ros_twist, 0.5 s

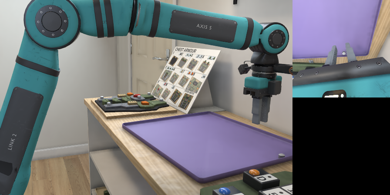R 809 36 97, -1 1 -100, 88 47 0, 26. Base. Camera 372 -739 333, 14 97 -21, 99 -14 0

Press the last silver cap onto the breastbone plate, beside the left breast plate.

twist: {linear: {x: 0.048, y: -0.098, z: -0.082}, angular: {x: 0.00, y: 0.00, z: 0.00}}
gripper: {position: 0.026}
cmd_vel: {linear: {x: 0.000, y: 0.000}, angular: {z: 0.000}}
